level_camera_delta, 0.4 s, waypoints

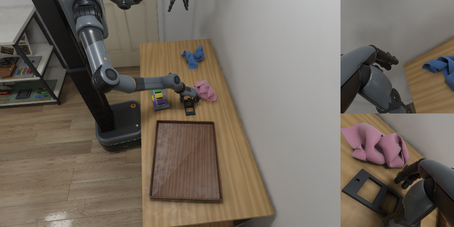R 105 919 761, 0 100 0, 99 0 11, 71, tips 17 3 124, 28 90 125, 6 90 124, -13 40 66. L 46 642 1319, 0 100 0, -97 0 -25, 96, tips 17 13 122, 29 -106 123, 6 -107 125, -18 -107 121. Base. Camera 953, -1 81 59, 100 1 0

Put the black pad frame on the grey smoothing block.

R501519500500500500502t500498500i500501500m500501500r500500500 L500500500 B500500500
